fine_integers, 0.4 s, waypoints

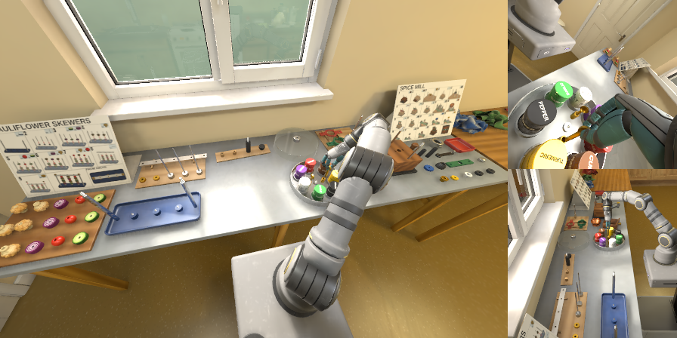R 413 -261 109, 0 0 -100, 9 100 0, 3, tips 13 31 104, 17 46 106, 3 46 105. Base. Camera 16 142 636, 64 -13 -75, -20 -98 0
41307,-26056,10852,1398,31369,-12,276,1269,3061,10441,1742,4592,10627,325,4602,10519,0,0,0

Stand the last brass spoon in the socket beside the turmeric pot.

41297,-25938,10673,1414,31380,-24,0,1441,4018,10169,1682,3772,10340,340,4414,10432,1,-4,0
